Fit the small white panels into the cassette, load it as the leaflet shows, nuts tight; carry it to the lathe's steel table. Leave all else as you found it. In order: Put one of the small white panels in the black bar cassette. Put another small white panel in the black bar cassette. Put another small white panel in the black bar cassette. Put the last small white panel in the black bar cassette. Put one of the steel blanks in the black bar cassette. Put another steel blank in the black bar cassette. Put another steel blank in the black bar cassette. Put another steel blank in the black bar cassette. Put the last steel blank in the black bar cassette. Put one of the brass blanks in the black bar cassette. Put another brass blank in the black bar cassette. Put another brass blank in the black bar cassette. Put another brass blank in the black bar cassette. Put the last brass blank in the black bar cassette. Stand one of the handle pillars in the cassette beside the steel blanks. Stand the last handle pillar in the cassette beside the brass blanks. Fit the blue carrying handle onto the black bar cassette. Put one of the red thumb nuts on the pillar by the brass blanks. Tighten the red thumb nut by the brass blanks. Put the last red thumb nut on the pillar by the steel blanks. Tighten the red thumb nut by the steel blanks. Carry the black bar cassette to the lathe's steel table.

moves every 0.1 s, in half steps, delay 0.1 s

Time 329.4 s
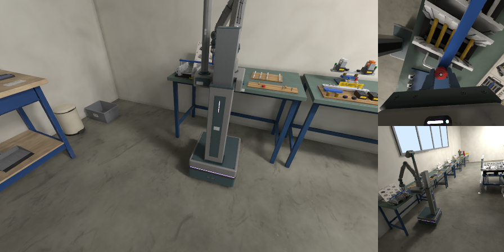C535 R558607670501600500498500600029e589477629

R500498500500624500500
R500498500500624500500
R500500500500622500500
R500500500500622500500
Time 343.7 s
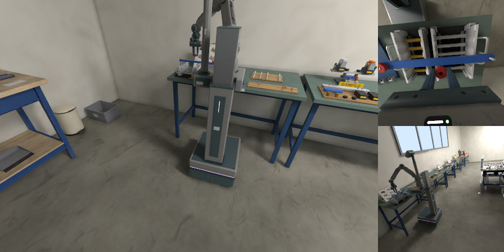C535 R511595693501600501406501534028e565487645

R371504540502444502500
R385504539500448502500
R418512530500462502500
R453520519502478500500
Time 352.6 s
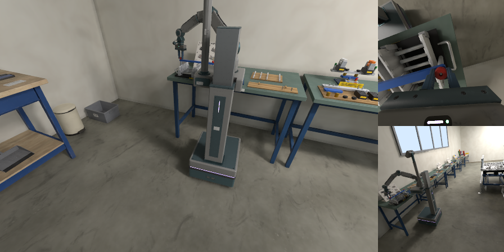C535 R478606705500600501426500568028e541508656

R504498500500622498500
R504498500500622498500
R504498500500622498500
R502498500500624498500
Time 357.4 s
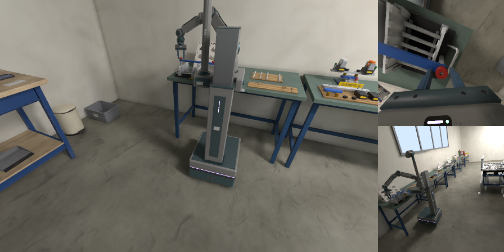C535 R478605705500600501401500489043e545511660

hold
hold
R500500498500550500460
R500500498500600500460
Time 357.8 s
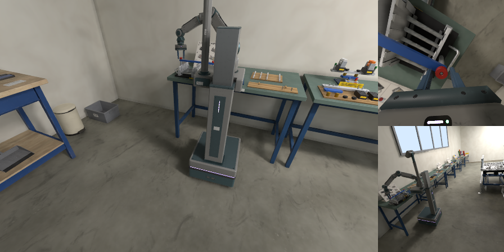C535 R478606705500600501401500487043e546512660

R502498498500622500469
R502500500500622500500
R502500498500622500500
R502500498500624500500
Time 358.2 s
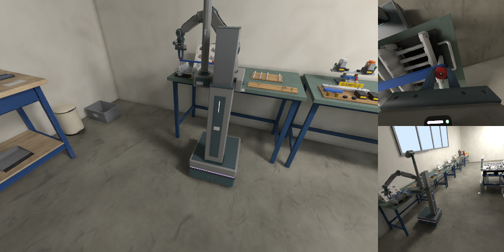C535 R478606705500600501426500567029e541508656

R502500500500624498500
R502500500500622498500
R502500500500622500500
R502500500500624500500
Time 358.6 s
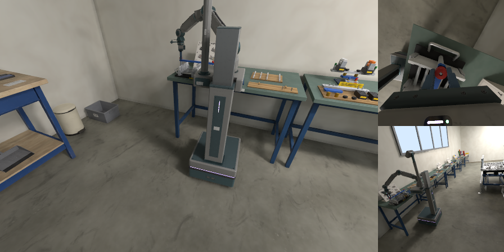C535 R479606704501600500506500600029e535505652

R502500500500624500500
R502500500500622500500
R502500500500622500500
R504500500500622500500
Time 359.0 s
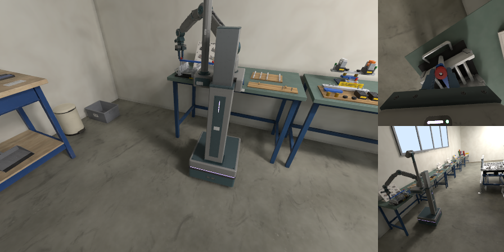C535 R478606703500600500582500557029e530504647

R504500500500622500500
R504500500498622500500e466502474
R504500500498624500500
R504500500500624500500
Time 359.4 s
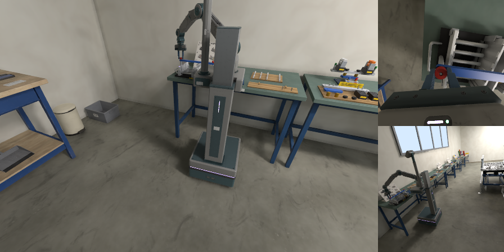C535 R477606702499600499596500472029e523503642

R504500500500622498500
R504500498500622498500
R504500498500622498500
R502500498500622498500
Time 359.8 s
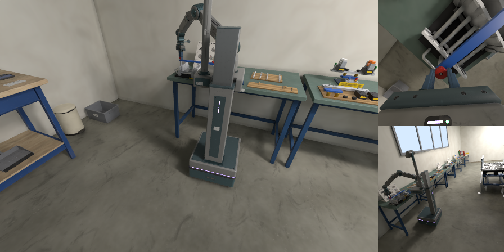C535 R476606703499600499538500407029e517504637

R504500500500622498500
R504500500500616500500
R504500500500574500500
R504500500500528498500
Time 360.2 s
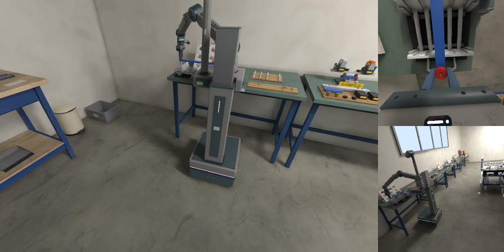C535 R476606705498600501456500410029e511507633

hold
hold
R504500500500450500514
R504500500500400500500
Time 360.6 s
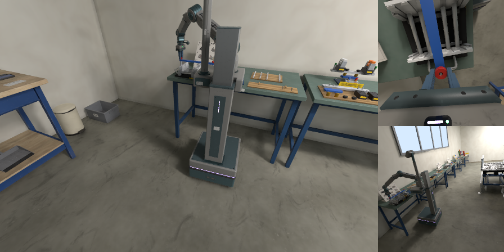C535 R476606705499600501454500411029e510507632

R502500500500376500500
R500500498500376500500
R500500498500376498500
R500500500500378500500
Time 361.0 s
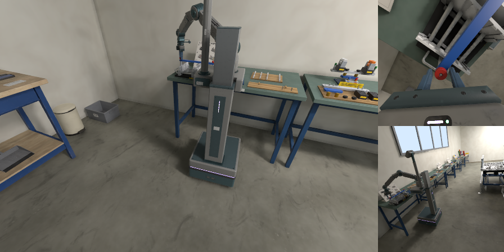C535 R477606703499600500539500408043e516505636

R500498500500378500500
R500498500500378500500
R500500500500378500500
R500500500500378500500
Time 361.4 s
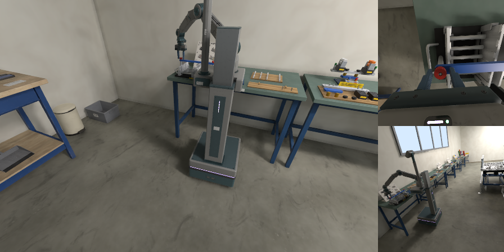C535 R477606702500600499596500473043e522503641

R502500500500376500500
R502498500500376500500
R502500500500378500500
R500502500500378500500
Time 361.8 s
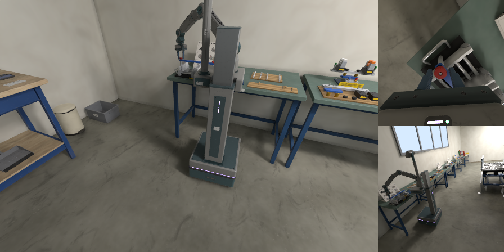C535 R479606703501600500581500559043e528503646

R500502500500378500500
R500500500500378500500
R502498500500378500500
R502498500500378500500
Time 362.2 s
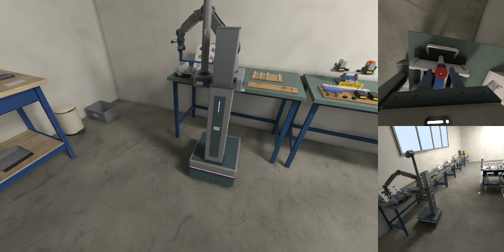C535 R479606704501600500504500600043e534505651

R502500500500378500500
R500500500500378500500
R500498500500378500500
R500500500500378500500
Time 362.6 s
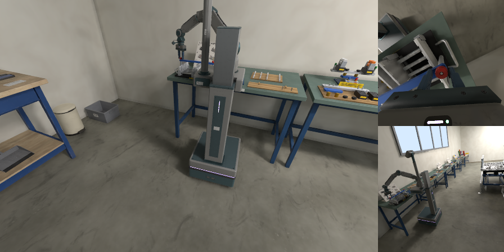C535 R479606705501600501425500566043e540507655

R502500500500378500500
R502500500500386500500
R500500500500426500500
R500500500
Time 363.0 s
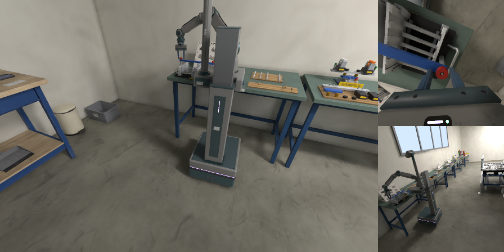C535 R478606705500600501401500489043e545511660

hold
hold
R500500500500550500460
R500500500500600500460
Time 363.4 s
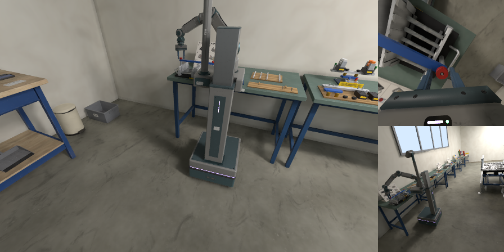C535 R478606705500600501401500487043e546512660

R502500500500622500467
R504500500500624500500
R504500500500624498500
R504500500500624498500
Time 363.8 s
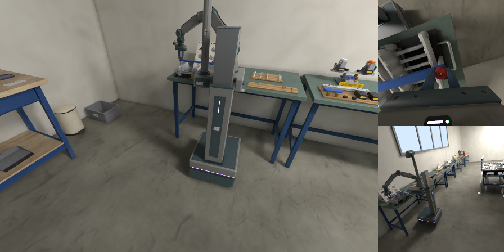C535 R478606705500600501426500567028e541508657

R504500500500624498500
R504500500500624498500
R504500500500622498500
R504500500500622498500
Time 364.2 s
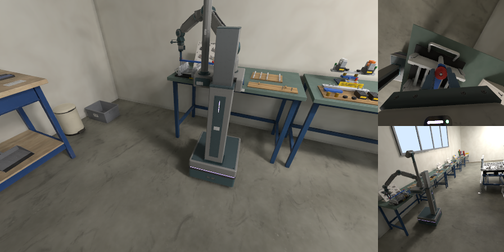C535 R479606704501600500506500600028e536505652

R504500500500624500500
R504500500500624500500
R504500498500624500500
R504500498498624500500
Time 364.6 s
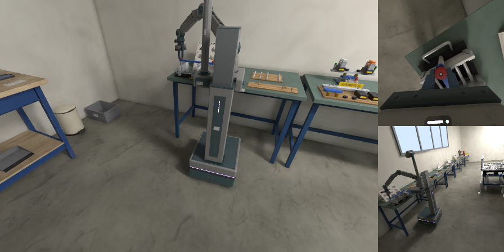C535 R478606703500600500582500558028e530504647

R504500498498624500500
R504500500498624500500
R504500500500624498500
R504500500500624498500e464504473
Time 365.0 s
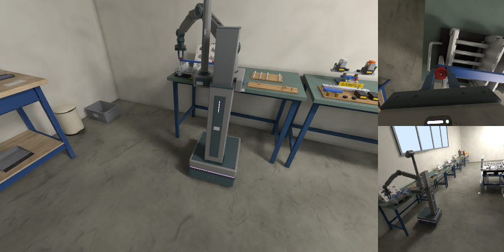C535 R477606702499600499596500472028e524503642

R504500500500624500500
R504500500500624500500
R504500500500622500500
R504498500500622498500
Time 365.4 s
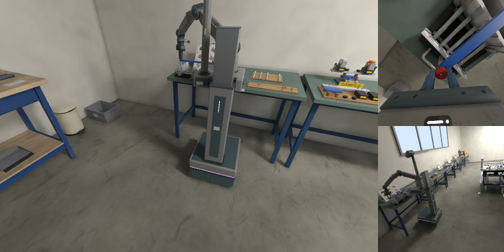C535 R476606703498600500538500407028e517504637

R504498500500624498500
R502498500500616500500
R502498500500574500500
hold
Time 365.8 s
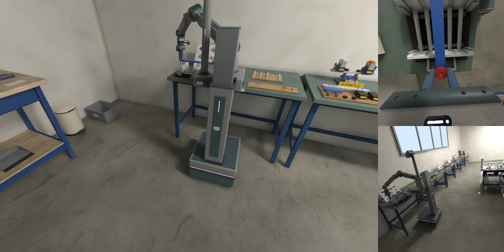C535 R476606704499600501456500410028e511506633

hold
hold
R502498500500450500515
R502498500500400500500
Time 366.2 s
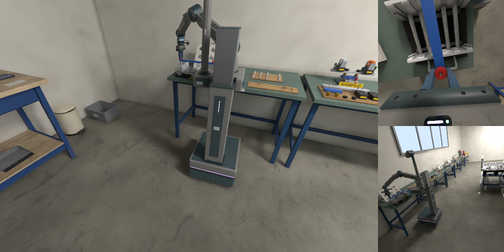C535 R476606705499600501455500411029e510507632

R502500498500380500500
R500500498500378500500
R500500498500376500500
R500498500500376500500
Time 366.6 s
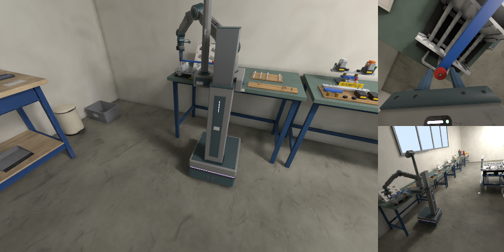C535 R476606703499600500540500408043e516505636

R500500500500378500500
R500500502500378500500
R502500502500378500500
R502500500500378500500
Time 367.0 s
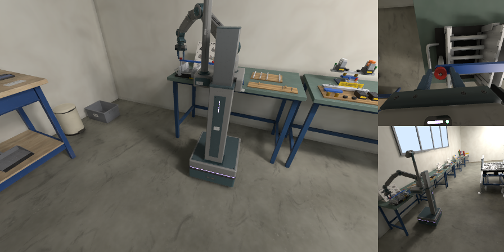C535 R477606703500600499597500474043e522503641

R500500498500378500500
R500500500500378500500
R500500500500378498500
R500500500500378500500
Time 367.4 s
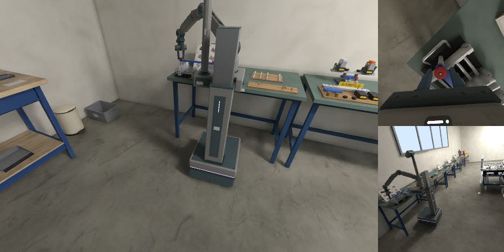C535 R479606703501600499581500559043e528503646

R500500500500378500500
R502500500500378500500e523506518
R500500500500378500500
R500500498500378500500
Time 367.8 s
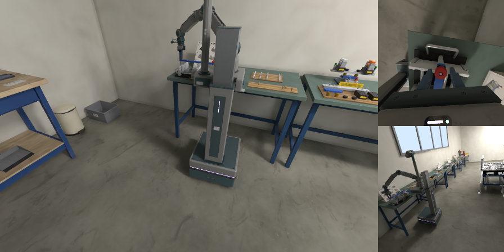C535 R479606704501600500505500600043e534505651

R502500500500378500500
R502500500500376500500
R500498500500376500500
R500500500500378500500
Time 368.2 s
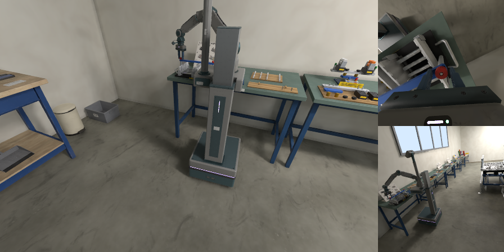C535 R479606705501600501425500566043e540507655

R500500500500378500500
R502500500500386500500
R500500498500428500500
R500500500500472500500
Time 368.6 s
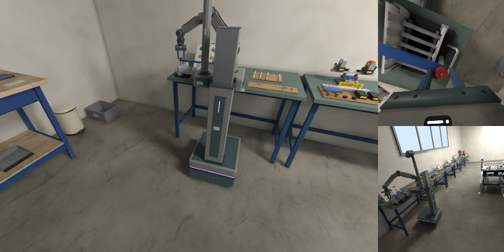C535 R478606705500600501401500488043e545511660

hold
hold
R502500500500552500460
R502500500500600500460
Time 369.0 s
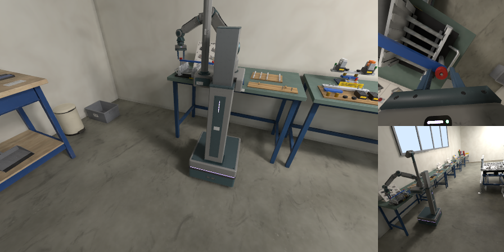C535 R478606705500600501401500486043e545511660

R502498500500622500469
R502498500500624500500
R502498500500624500500
R502498498500624500500
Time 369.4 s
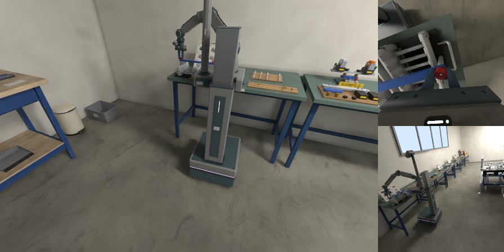C535 R478606705500600501426500567029e541508656

R502498500500622500500
R502498500500622498500
R502500500500622498500
R502500500500624500500
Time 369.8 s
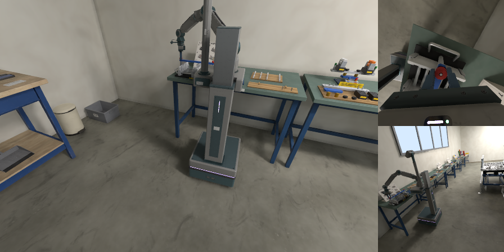C535 R479607704501600500506500600029e535505652

R502500500500624500500
R502500500500622500500
R502500500500622500500
R502500500500622500500
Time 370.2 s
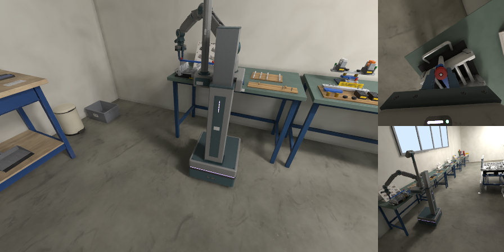C535 R478607703500600499582500557029e529504647

R502498500500622500500
R502498500500622500500
R502498500500624500500
R502500500500624500500
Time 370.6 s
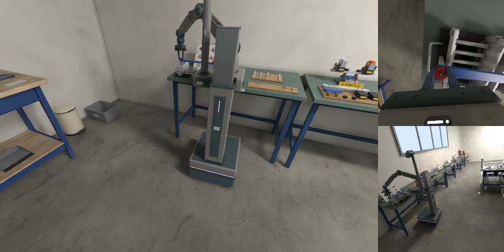C535 R477607703500600499596500472029e523504642

R502500500500622500500
R502500500500622500500
R502500500500622500500
R504500500500622500500
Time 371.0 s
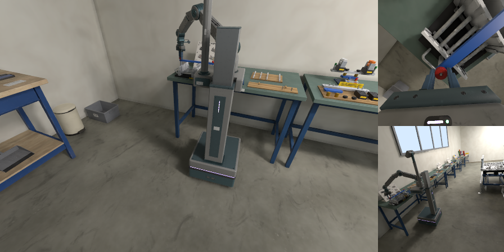C535 R476607703499600500538500407029e517505638

R504500500500624500500
R502500498500616500500
R498500500500574500500
R498500500500530500500
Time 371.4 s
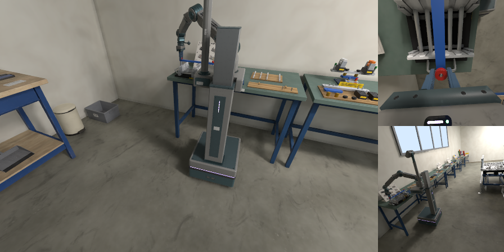C535 R477607704499600501458500409029e511506633

hold
hold
R502500500500516500500
R502500500500532500500
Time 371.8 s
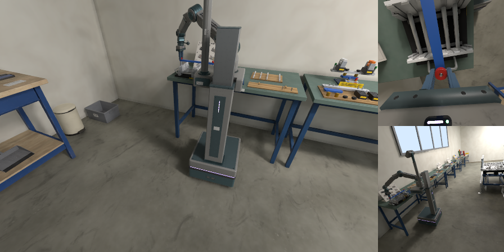C535 R477607704499600501452500412028e511507633

R502500500500540500500
R500500502500538500500
R500500502500524500500
R502500502500510500500
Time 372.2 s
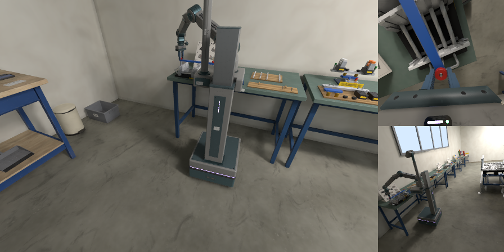C535 R477607705499600501432500427029e509508632

hold
hold
R502500500500502500514
R502500500500502500503
R500484500
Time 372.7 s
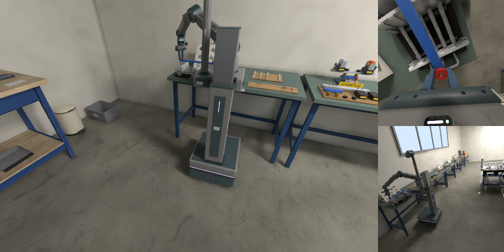C535 R477607705499600501430500428033e509508631

R500456498
R498436478492492505500
R494434446475478516500
R494438414460466525500
